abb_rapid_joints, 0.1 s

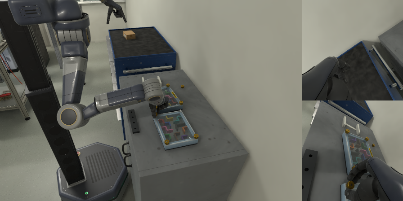R joints -71 -38 99 100 73 -88 -65, 342 -368 50, 0 0 -100, 66 75 0, 18, tips 15 30 125, 24 63 125, 6 64 125, -10 40 66, -21 39 60. L joints 87 93 -65 122 87 -77 30, 402 291 302, 0 0 -100, -99 12 0, 71, tips 15 12 123, 15 -104 124, 6 -44 74, -10 -41 66, -21 -39 60. Torso joints 690. Base. Camera 17 -979 643, 36 72 -60, 90 -44 0
T_ROB_R: MoveAbsJ [-71.1,-38.4,99.1,99.8,73.1,-88.2,-64.9], vmax, fine, tool0;
T_ROB_R: g_MoveTo 18.2;
T_ROB_R: Set_thumb [15.3,30.2,124.6];
T_ROB_R: Set_index [23.7,63.2,125.4];
T_ROB_R: Set_middle [6.0,63.5,125.3];
T_ROB_R: Set_ring [-10.1,40.4,65.8];
T_ROB_R: Set_little [-21.1,38.7,59.8];
T_ROB_L: MoveAbsJ [87.1,92.8,-65.4,121.8,87.5,-77.1,30.1], vmax, fine, tool0;
T_ROB_L: g_MoveTo 71.2;
T_ROB_L: Set_thumb [15.0,12.3,122.8];
T_ROB_L: Set_index [15.0,-104.1,124.2];
T_ROB_L: Set_middle [6.2,-43.6,74.4];
T_ROB_L: Set_ring [-9.5,-40.7,66.0];
T_ROB_L: Set_little [-21.1,-39.3,59.8];
Set_torso [690.2];
Set_base [0.0,0.0,0.0];

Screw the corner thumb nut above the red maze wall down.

T_ROB_R: g_MoveTo 0.0;
T_ROB_R: Set_thumb [15.3,32.8,124.2];
T_ROB_R: Set_index [23.7,58.1,125.4];
T_ROB_R: Set_middle [6.0,58.4,125.3];
T_ROB_R: Set_little [-20.8,38.6,59.9];
T_ROB_L: g_MoveTo 71.1;
T_ROB_L: Set_thumb [15.0,12.5,123.4];
T_ROB_L: Set_index [15.0,-105.8,124.3];
T_ROB_L: Set_middle [6.2,-43.7,74.7];
T_ROB_L: Set_ring [-9.5,-40.8,66.0];
T_ROB_L: Set_little [-21.3,-39.3,59.6];
Set_base [-0.2,0.1,0.0];
